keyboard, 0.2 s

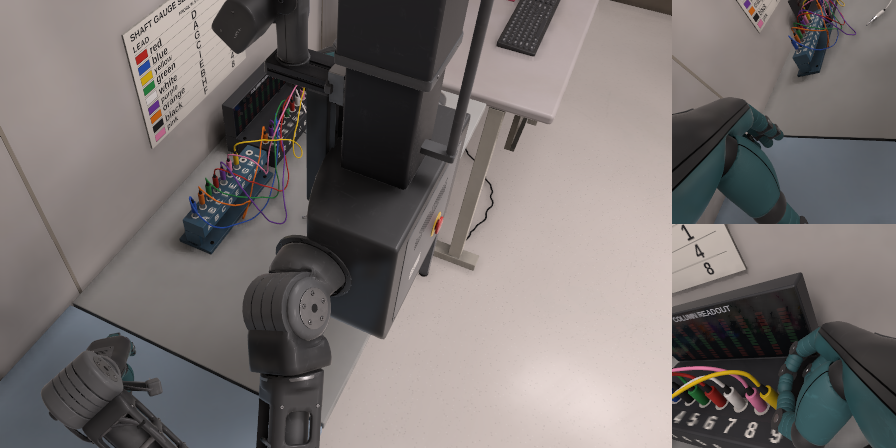R -48 1073 1439, -28 61 -74, -91 7 40, 0, tips 18 41 105, 22 52 106, 6 45 66, -10 42 59. L -304 920 446, 0 100 0, 24 0 -97, 96, tips 15 12 123, 21 -106 124, 4 -106 125, -13 -107 122. Base. Camera 1148, 3 76 65, 100 -3 0

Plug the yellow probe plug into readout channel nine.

R> d1 r1 s2 i4 l1 z11 thumb -1 -7 1 index -1 8 1 middle 0 0 2 ring 0 -2 5
